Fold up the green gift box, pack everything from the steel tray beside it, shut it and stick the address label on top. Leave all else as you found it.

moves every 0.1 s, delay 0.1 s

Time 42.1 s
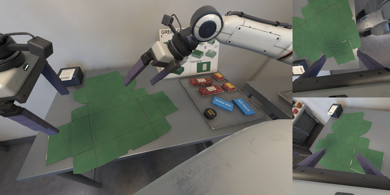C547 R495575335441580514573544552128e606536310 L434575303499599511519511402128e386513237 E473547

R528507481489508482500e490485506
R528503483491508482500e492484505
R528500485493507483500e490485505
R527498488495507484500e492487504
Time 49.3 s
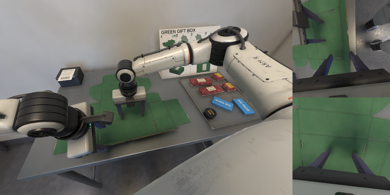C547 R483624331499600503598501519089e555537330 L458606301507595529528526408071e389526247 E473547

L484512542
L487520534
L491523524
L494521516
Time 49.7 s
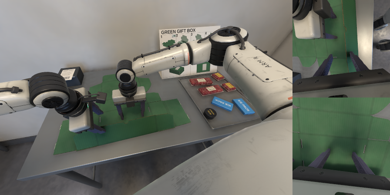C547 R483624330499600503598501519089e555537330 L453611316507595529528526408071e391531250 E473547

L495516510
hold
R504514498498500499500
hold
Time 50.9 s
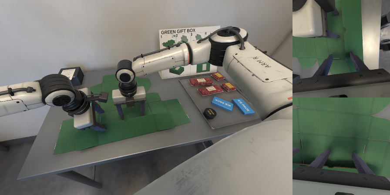C547 R483624331499600503598500519089e555537330 L452614319507596529528526407071e392532251 E473547

hold
L496497495499501500511
L494487484495502500500e493489491
L491478471491502500500e490483486
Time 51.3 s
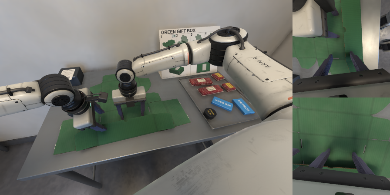C547 R483624330499600503598500519089e555537330 L451612316508596526527523407070e390530249 E473547

L489473461489502499500e488481481
L485477454488502499500
L481484450489502500500
L482491447491501502500
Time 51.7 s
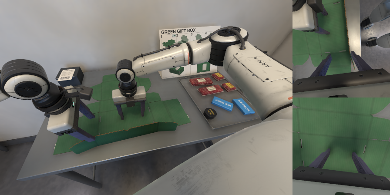C547 R483624330499600503598500519089e555537330 L446602298510599511525508404082e383524239 E473547

L484496445492501503500
L487500443494501505500
L490507445496500506500e489497474
L494524462496500504500e493505487
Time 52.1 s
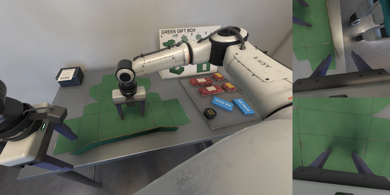C547 R483624330499600503598500519089e555537330 L440601277506600503524501403082e378523228 E473547

L497537484e499513502
L497531508e501515510
L495517528501500499500e504509512
L497508540501500498500
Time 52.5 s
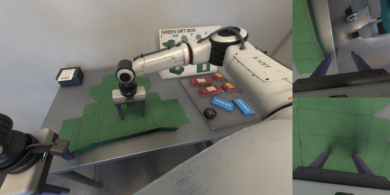C547 R483624330499600503598500519089e555537330 L438613271502600500524499403082e377528228 E473547

L501503545501500498500
L509501544501500497500
L518501539502500496500
L526500531502500496500
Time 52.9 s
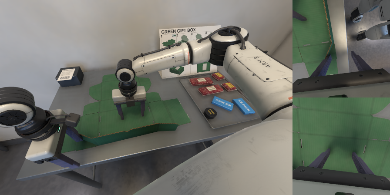C547 R483623330499600503598500519089e555537330 L440614289506600501524499403082e383530239 E473547

L530500524502500496464
L533500514502500495500e514500518
L534500505502500495460e510500513
L528500501501500497460e510501512
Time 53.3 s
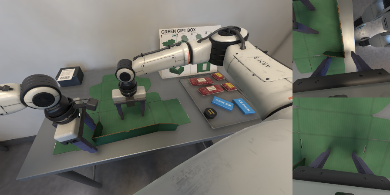C547 R483623330499600503598500519089e555537330 L453614297513599503524500403059e389531248 E473547

L520502501500500499461
L512503503
hold
L505502500500501499497
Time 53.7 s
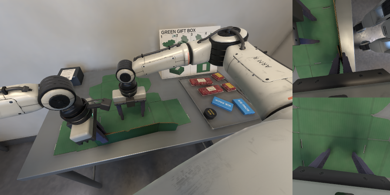C547 R483624330499600503598500519089e555537330 L460615298513599504525501403010e392531251 E473547

hold
hold
L504502500499501498537
L505501500
L505499500
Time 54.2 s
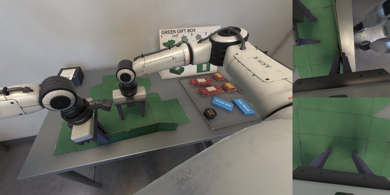C547 R483624330499600503598500519089e555537330 L460615298513599505525502403009e392531251 E473547

L505495500
L500483500499500500500
L496471501499498500460
L484467509498488501460
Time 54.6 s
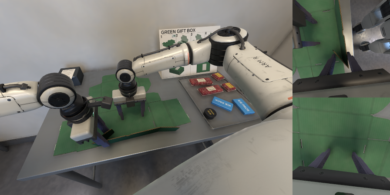C547 R483624330499600503598500519089e555537330 L461609297514599504525501403047e392528250 E473547

L470471518497478503460
L460482524496471504500e498486494
L454494527496466504460e500491497
L451500529496464505477e502496501
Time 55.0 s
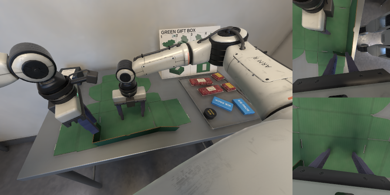C547 R483624330499600503598500519089e555537330 L450599304510599504552499414023e391523248 E473547

L452503529496465505500e505498505
L458510531497465504500
L464517533498464503500
L469523534499464502500
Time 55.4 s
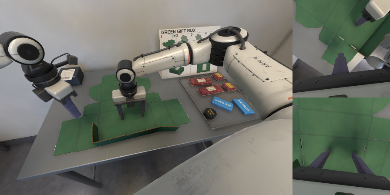C547 R483624330499600503598500519089e555537330 L427601318502600501592499460000e394524252 E473547

L472527535500465501500
L475532536501466501500
L479535534501470501500e525523522
L488535523501481501500e521520517
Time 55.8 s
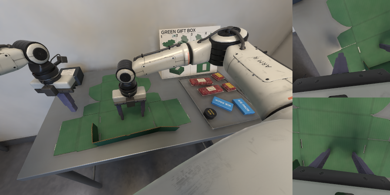C547 R483624330499600503598500519089e555537330 L416611331501600500600499507000e400532259 E473547

L496532512501492501500
L499527505
L500519502
L500511501
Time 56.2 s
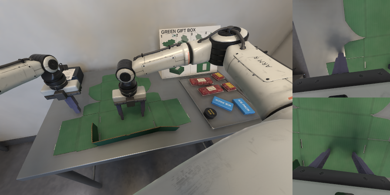C547 R483624330499600503598500519089e555537330 L412624337500600501597500525000e407540264 E473547

hold
hold
hold
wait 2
L500503502
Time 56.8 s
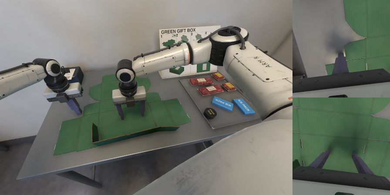C547 R483624330499600503598500519089e555537330 L412626337500600501597500525000e407541264 E473547

hold
hold
L503503502
L507503503
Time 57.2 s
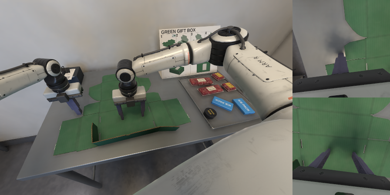C547 R483624330499600503598500519089e555537330 L412626337499600501597500525000e407541264 E473547

L510503504
L510503503
hold
L506501502500500499500
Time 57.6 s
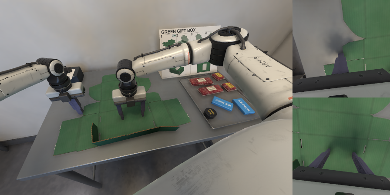C547 R483624330499600503598500519089e555537330 L414626337499600501597501525000e408541264 E473547

L507495503
L508487504500500498500
L512480505501501495500
L517477506502501491500
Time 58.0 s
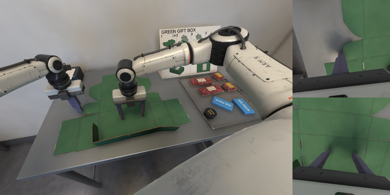C547 R483624330499600503598500519089e556537330 L415620338500600502597499525000e408538264 E473547

L525475507504500490500
L534476509505500490500e494487495
L545486513505501489500e501493499
L550500515505500490500
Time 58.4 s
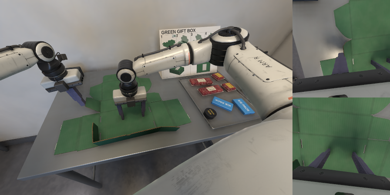C547 R483624330499600503598500519090e555537330 L427611341513599508596485525000e406534263 E473547

L545510514505499493500
L540518512
L533525511502500499500
L524527509
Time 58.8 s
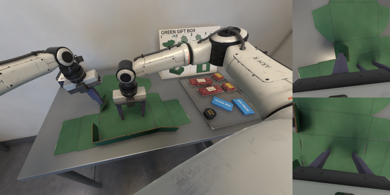C547 R483624330499600503598500519090e555537330 L445617346519597513595478524000e412539266 E473547

L513520506
L505512504
L501507502
hold
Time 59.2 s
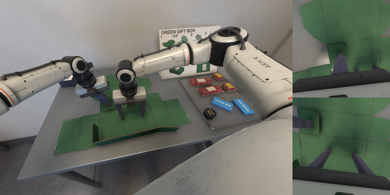C547 R483624330499600503598500519090e555537330 L449623347519597514594478524000e415543268 E473547

hold
hold
R503499498499499500492 L501490500e498490500
R505482497499497500500 L504477498e495482499
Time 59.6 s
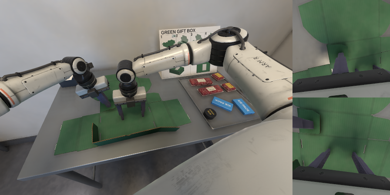C547 R484624329499600502598500519090e556537329 L449621347519597514594478524000e415541267 E473547

R507460496500493500500 L508466494499500501500
R512449493500487501500 L512463488498500502540
R520460489499478501500 L519473479497500505540
R527474486498471501500e531488495 L525486470495501509540e507477501
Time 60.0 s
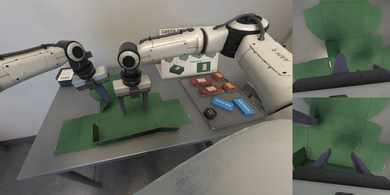C547 R490606327497600501592502539082e565529328 L455607341515598512595482525000e413531266 E473547

R530481483498468502500e533492493 L526503466494501510540e512484504
R531484483498467502500e534497492 L523517467494500508540e512495505
R531487482496467502500e533499490 L518525472494500506540
R532489479495467502500e533503489 L512527479496500505540
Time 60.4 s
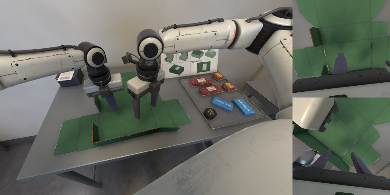C547 R501599320494600497566506575082e576527326 L464611329503600504597496525000e417527267 E473547

R536495473492468502500e532509488 L507527488498500503540
R539502468489469501500e532511487 L503525496499500501540
R541505465487469501500e529510485 L501522499499500500540
R541504463486469501500 L500518500500500500538
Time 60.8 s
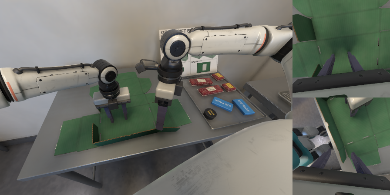C547 R519598305497598479518522596082e595531318 L466624324499600501597501525073e421533270 E473547

R541505463486470501500 L500514500
R539510466487472501500 L499510500
R527527477491481500500 L499511500
R513540490496490500500
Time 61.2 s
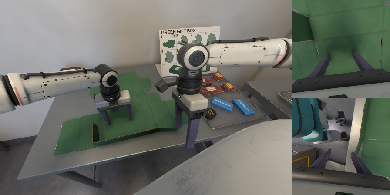C547 R534604292506593463480538590082e604537313 L466626325499600502597500525090e420534270 E473547

R500533509504496502500
R492518527511500504500
R485507537515501506500e499496502
R478506540517501507500e494496504
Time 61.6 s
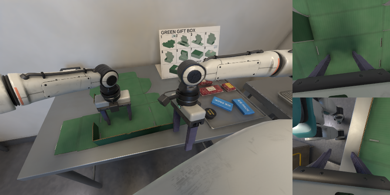C547 R532613300502597476475524594081e604539312 L466626325499600502597500525090e420534270 E473547

R470504534515500508500e489496508
R465501526512500508500e483499512
R461499517509501507500e479499515
R461499508505501506464
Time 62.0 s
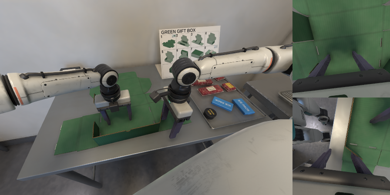C547 R518614311491599494475503597081e597537317 L466625325500600502597500525090e420534270 E473547

R464500498502500505500
R468501490500500505460
R475501489499500503460
R482501492499500502460
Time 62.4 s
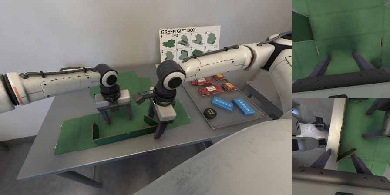C547 R505613309485599496475500597076e589538322 L466625325500600502597500525090e420534270 E473547

R490502497500500501460
R496502500500500500465
R499502501
hold
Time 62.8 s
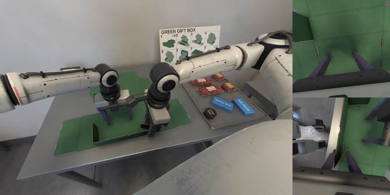C547 R502614307485599496475500597025e584538324 L466625325500600502597500525090e420534270 E473547

hold
hold
hold
R501501498498499500497
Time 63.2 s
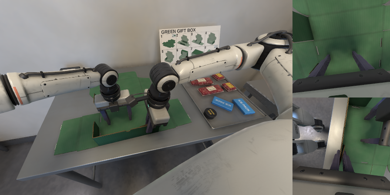C547 R501614308484599498476499597011e584538324 L466625324500600501597500525090e420534270 E473547

R501501498498499500497
R501501497498499500497
hold
R501501497498499499535
hold
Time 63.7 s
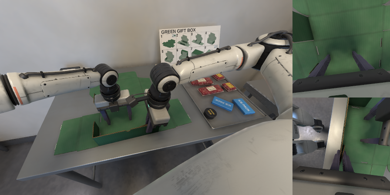C547 R501614308484599498476498597010e584538324 L466625324500600501597500525090e420534270 E473547

R501500497
R501498497
R500493500
R500482502
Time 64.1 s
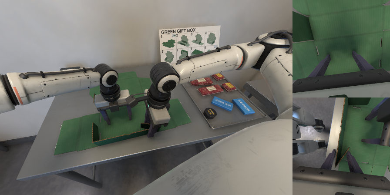C547 R502612307485599497475500597045e584538324 L466625325500600502597500525090e420534270 E473547

R502471505499502500460
R511468517499511498460
R520472532499521496460e518484491
R525484542498529495500
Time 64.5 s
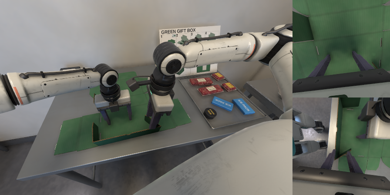C547 R506599314486599498492501600024e589532322 L466625325500600502597500525090e420534270 E473547

R528496547499534494475
R528501549499536493500 L499512501
R526503549499536494500 L499513501
R520510548499536495500
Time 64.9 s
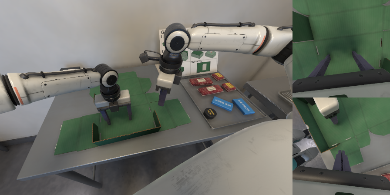C547 R517598332494600500538502592001e594532319 L466625325500600502597500525090e420534270 E473547

R515518547500536497500
R509524546500535498500e491503505
R506528546500535499500
R504532543501534500500
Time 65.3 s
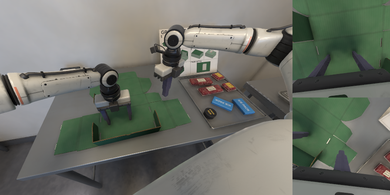C547 R524607354499600501585501553000e591534321 L466625325500600501597500525090e420534270 E473547

R503535538501530500500
R501534525501519500500
R499531512501508500500
R498525504
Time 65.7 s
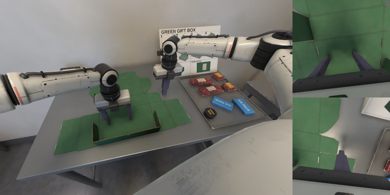C547 R526621365499600501597500524000e586539324 L466625325500600501597500525090e420534270 E473547

R498518502501500500500
R499510502
hold
hold
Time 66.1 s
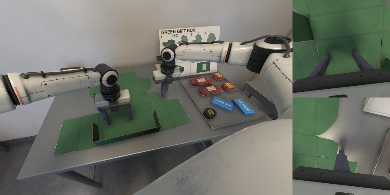C547 R525624365499600502597500524000e585541324 L466625325500600502597500525090e421534271 E473547

R496504500
R493503499
R491503498
R492503498
hold
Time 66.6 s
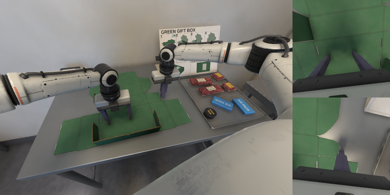C547 R524624365500600503597500524000e584541324 L466625325500600501597500525090e420534270 E473547

R495501499
R493495499
R491488499e498492501
R487481499498499505500
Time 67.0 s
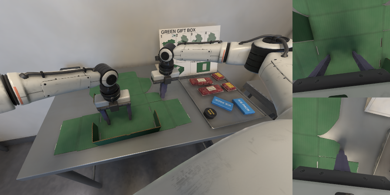C547 R524623364500600503597499524000e584541324 L466625325500600501597500525090e420534270 E473547

R482476497497499509500
R475474494497500511500
R465475491497499511500
R453486489497499511500
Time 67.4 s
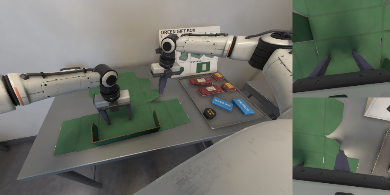C547 R519614364492600501597508523000e585538324 L466626325499600502597500526090e420534270 E473547

R448501489497499510500
R454510491498500507500e478504508
R460518491499500504500
R468524493499500502500
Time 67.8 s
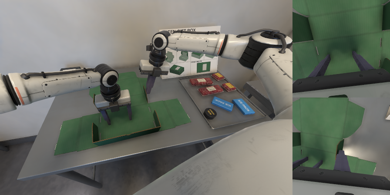C547 R498612359479598497595521524000e575539327 L466626325500600502597500526090e421534270 E473547

R476526495
R485520498
R492513499
R497508501
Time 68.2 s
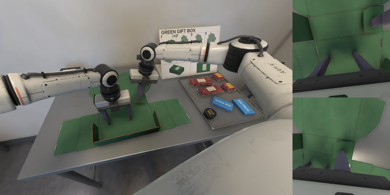C547 R489621356478597497595522523000e569544328 L466626325500600502597500526090e421534270 E473547

hold
hold
R499488501500500499500
R498473501501499497500
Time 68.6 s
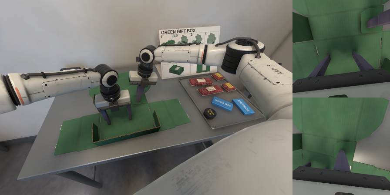C547 R488622356477597497595523523000e569544328 L466626325500600502597500526090e421534270 E473547

R499462502502495496500e494478502 Le501506500
R503460503502489495540e493477501
R511470505502480494540e495482500
R517483506503472494540
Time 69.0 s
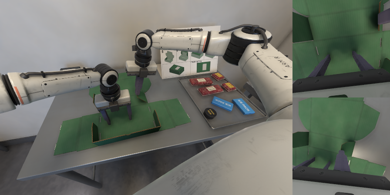C547 R489605357484599498592516536000e567534329 L466626325500600502597500526090e421534270 E473547

R521489506504468494540
R522490506504468494533
R520491506504468494500
R517493506503467495540
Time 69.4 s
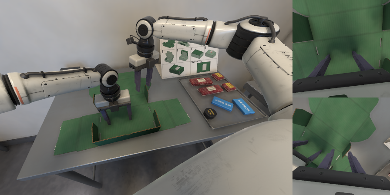C547 R498599359494600499566505575060e569531328 L466625325500600502597500526090e421534270 E473547

R510499503500467497540
R504504501498467499540e499499500
R500506501497467500523
R499507501497467500500
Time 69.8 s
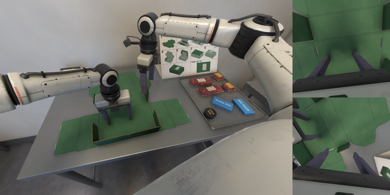C547 R502598360498600497521503598100e569531328 L466625325500600502597500526090e421534270 E473547

R499512500497469500500
R499517501497472500500
R499525501497483500500
R499528499498494500500
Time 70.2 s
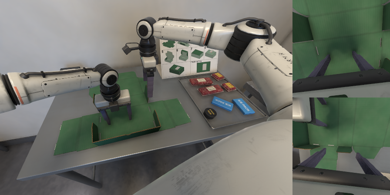C547 R501604359500600492477508597123e566535329 L466625325500600502597500526090e421534270 E473547

R502518493e506505499
R504503486e512498498
R505492482e515493497
R506488478
